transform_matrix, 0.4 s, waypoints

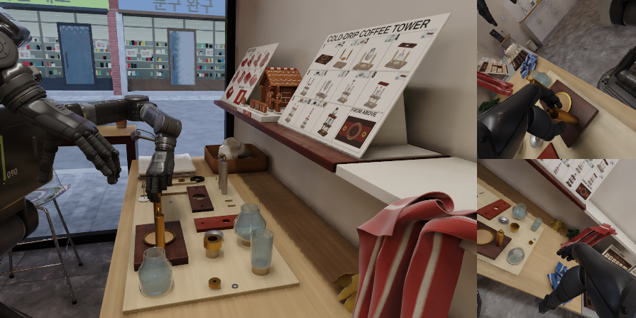R 360 -241 1096, 0 0 -100, 99 17 0, 96, tips 15 -12 123, 21 106 124, 4 106 125, -13 107 122, -28 104 102. L 389 141 901, 0 1 -100, 4 100 1, 26, tips 14 -25 124, 24 -66 125, 7 -67 126, -10 -43 56, -22 -42 51. Base. Camera 642 -770 1281, 0 96 -27, 100 1 2
right matrix: -0.170 0.985 0.004 0.360 0.985 0.170 0.004 -0.241 0.003 0.005 -1.000 1.096; gripper: 0.096; thumb: 0.015 -0.012 0.123; index: 0.021 0.106 0.124; middle: 0.004 0.106 0.125; ring: -0.013 0.107 0.122; little: -0.028 0.104 0.102
left matrix: -0.999 0.038 0.001 0.389 0.038 0.999 0.015 0.141 0.000 0.015 -1.000 0.901; gripper: 0.026; thumb: 0.014 -0.025 0.124; index: 0.024 -0.066 0.125; middle: 0.007 -0.067 0.126; ring: -0.010 -0.043 0.056; little: -0.022 -0.042 0.051
base: 0.000 0.000 0.000

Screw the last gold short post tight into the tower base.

right matrix: -0.170 0.985 0.004 0.360 0.985 0.170 0.004 -0.241 0.004 0.005 -1.000 1.095
left matrix: -0.836 -0.548 0.002 0.389 -0.548 0.836 0.004 0.140 -0.004 0.002 -1.000 0.901; gripper: 0.030; thumb: 0.014 -0.024 0.124; index: 0.024 -0.068 0.125; middle: 0.007 -0.069 0.125; ring: -0.010 -0.041 0.060; little: -0.021 -0.039 0.055
